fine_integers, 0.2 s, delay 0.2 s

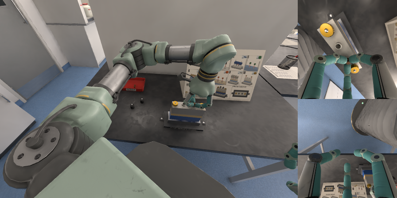R 327 -205 1032, 0 0 -100, 0 100 0, 41, tips 0 -29 146, 24 14 146, -24 14 146. L 467 78 960, 0 0 -100, 86 50 0, 8, tips 0 13 133, 8 -5 132, -12 -7 133. Base. Head 37 46. Camera 91 47 1332, 55 42 -72, 60 -80 0
32687,-20483,103181,0,-31391,2,4051,0,-2875,14624,2428,1397,14645,-2427,1399,14645,46733,7849,96004,15630,27230,-12,786,0,1282,13303,821,-488,13238,-1160,-676,13283,0,0,0,6417,8000

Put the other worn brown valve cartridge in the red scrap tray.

32654,-20455,103201,2,-31391,11,4081,0,-2885,14623,2453,1423,14655,-2452,1424,14655,46618,7880,97545,15597,27244,-12,150,0,990,13122,631,-421,13074,-812,-415,13047,7,7,1,6403,7998
